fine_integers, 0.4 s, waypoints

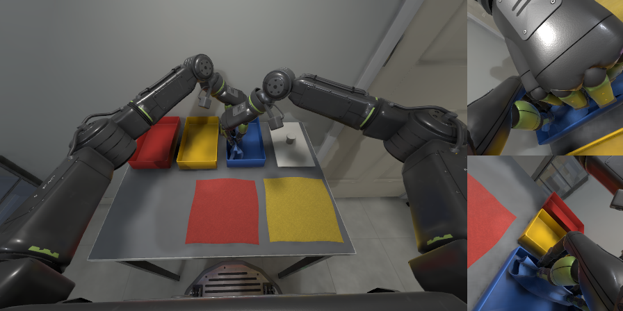R 496 -14 80, 11 1 -99, 0 100 1, 0, tips 14 39 126, 21 52 126, 4 50 125, -13 47 122, -27 49 109. L 601 -25 73, 16 0 -99, 0 100 0, 0, tips 16 -39 126, 22 -52 126, 4 -48 126, -12 -47 122, -28 -49 109. Base. Camera 100 -3 488, 63 -2 -77, -3 -100 0
49622,-1429,7965,-39,30317,97,0,1423,3886,12559,2061,5172,12604,419,5005,12537,-1283,4696,12192,-2709,4880,10929,60145,-2533,7338,-15,29802,-33,0,1625,-3883,12566,2225,-5200,12621,432,-4835,12635,-1234,-4708,12154,-2766,-4877,10899,0,0,0

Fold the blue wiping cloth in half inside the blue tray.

49627,-2061,7213,-33,30307,99,0,1674,6148,11707,1962,3802,12056,429,4462,12253,-1278,4749,12180,-2744,4952,10928,60167,-2939,6693,-18,29797,-36,0,1736,-6145,11700,2011,-3930,12187,413,-4247,12338,-1234,-4701,12154,-2702,-4846,10894,-3,-21,-3
